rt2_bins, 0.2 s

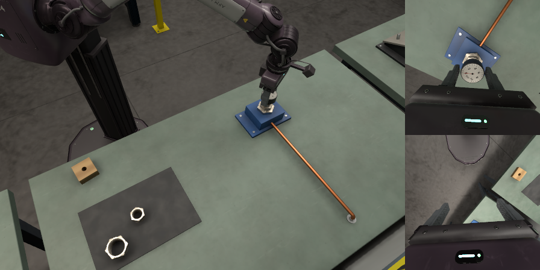R 375 24 1197, 0 0 -100, 0 100 0, 110. L -45 779 968, 0 0 -100, 98 -21 0, 58. Base. Camera 598 789 1642, -52 -20 -83, -35 94 0

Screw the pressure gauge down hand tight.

0 128 128 128 128 128 128 0 128 128 128 128 128 210 120 128 128 128
